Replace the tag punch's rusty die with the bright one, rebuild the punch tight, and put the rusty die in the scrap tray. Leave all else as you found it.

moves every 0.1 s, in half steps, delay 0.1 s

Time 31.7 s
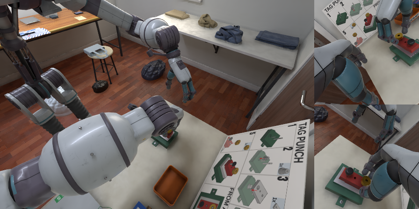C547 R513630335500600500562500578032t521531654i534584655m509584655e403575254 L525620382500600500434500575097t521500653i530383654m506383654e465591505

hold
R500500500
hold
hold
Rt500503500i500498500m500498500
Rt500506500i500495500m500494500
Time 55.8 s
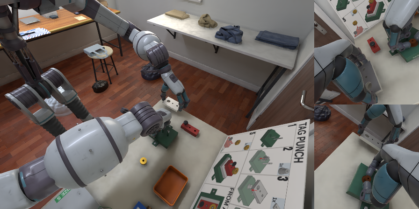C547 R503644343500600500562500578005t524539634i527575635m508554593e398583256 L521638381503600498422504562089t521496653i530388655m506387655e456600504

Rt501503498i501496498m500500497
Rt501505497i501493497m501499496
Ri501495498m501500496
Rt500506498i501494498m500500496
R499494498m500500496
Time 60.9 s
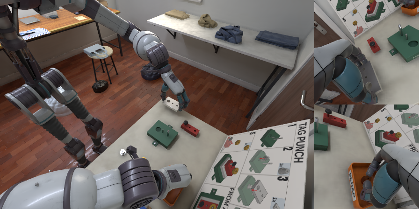C547 R514645286500600500596500528004t524540633i527573635m509556578e381577244 L521638381503600498422504562089t521496653i530388655m506387654e456600504

R500512500
R500510500
R500508500
R500506500
hold
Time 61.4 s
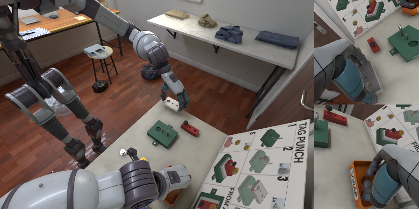C547 R514648286500600500596500528004t524540633i527573635m509556578e381579245 L521638381503600498422504562089t521496653i530388655m506387654e456600504

hold
Rt500503499i500497499
Rt499500500i500499500
Rt500499500i500501500
hold
Rt501499500i500501500
Ri500501500
Rt500497500i499503500
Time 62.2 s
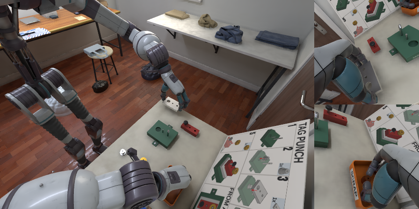C547 R514648286500600500596500528007t524538633i527575635m509556578e381579245 L520638381503600498422504562089t521496653i530388655m506387654e456600504

Rt500497500
Rt500498500i500503500m500500502
R500500500t500501500i500502500m500499507
hold
Rm500499505
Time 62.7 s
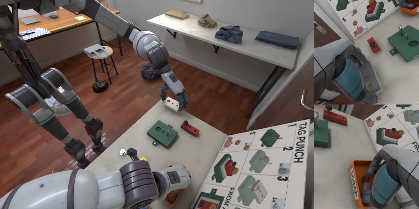C547 R514648286501600500596500528010t525536633i526578635m509555583e381579245 L521638381503600498422504562089t521496653i530388655m506387654e456600504

R500490500
R502474499m500500502
R502452499m500500502
R500432500m500500504e502468486
R492428506501496502500t499496500i499504500m500500504e499464483
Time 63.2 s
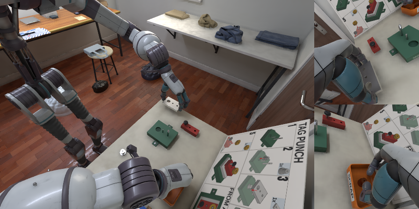C547 R514641286501600500596499528009t525537633i526579635m509555588e381577244 L521638381503600498422504562089t521496653i530388655m506387654e456600504

R480432514501492502500t500495500i499505500m500500504
R459456525501486502500
R436478538500476500500
R415498554500468500500
R400506561503464501500
